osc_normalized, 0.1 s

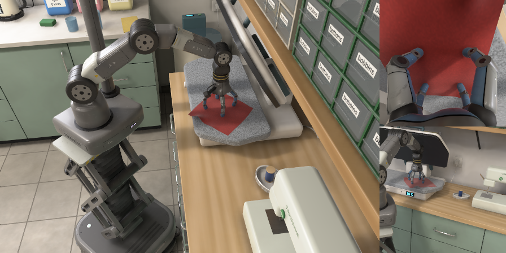R 352 360 103, 0 1 -100, -71 70 1, 96, tips 0 -55 123, 55 0 123, 0 54 123, -55 0 123. Camera 898 -470 897, -48 56 -67, 78 62 -3

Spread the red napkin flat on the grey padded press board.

[-0.014, 0.018, 0.000, -0.001, 0.004, 0.100, -0.52, 0.000, 0.000, 0.000, 0.000, 0.000, 0.000, 0.000, 0.000, 0.000, 0.000, 0.000, 0.000]
